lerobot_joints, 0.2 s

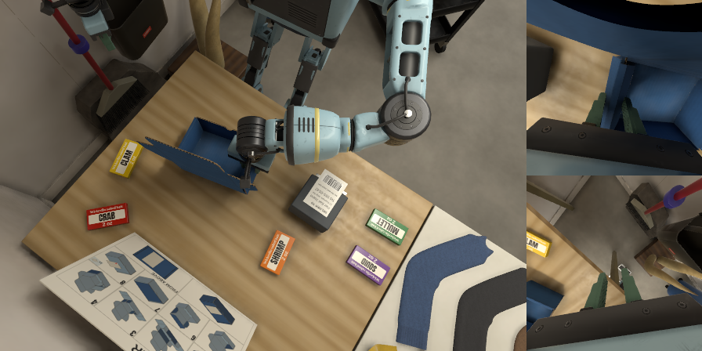R joints 72 69 -56 118 81 -97 81, 397 -359 983, 0 0 -100, -59 -81 0, 26. L joints 92 30 -93 92 77 -80 69, 489 133 882, 0 0 -100, 9 -100 0, 30. Torso joints 481. Base. Camera 742 265 1766, -27 -10 -96, -48 88 4
{"right_j1.pos": 72.2, "right_j2.pos": 69.1, "right_j3.pos": -55.9, "right_j4.pos": 118.2, "right_j5.pos": 80.8, "right_j6.pos": -97.1, "right_j7.pos": 81.3, "right_grip.pos": 24, "left_j1.pos": 92.0, "left_j2.pos": 29.7, "left_j3.pos": -93.1, "left_j4.pos": 91.9, "left_j5.pos": 77.1, "left_j6.pos": -80.4, "left_j7.pos": 68.9, "left_grip.pos": 27, "t1.pos": 481.1, "forward.pos": 0.0, "left.pos": 0.0, "turn_left.pos": 0.0}

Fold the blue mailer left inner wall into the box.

{"right_j1.pos": 72.1, "right_j2.pos": 69.2, "right_j3.pos": -55.9, "right_j4.pos": 118.2, "right_j5.pos": 80.8, "right_j6.pos": -97.1, "right_j7.pos": 81.3, "right_grip.pos": 24, "left_j1.pos": 91.2, "left_j2.pos": 29.0, "left_j3.pos": -93.3, "left_j4.pos": 91.1, "left_j5.pos": 76.4, "left_j6.pos": -79.8, "left_j7.pos": 68.9, "left_grip.pos": 27, "t1.pos": 481.1, "forward.pos": 0.1, "left.pos": -0.1, "turn_left.pos": 0.0}
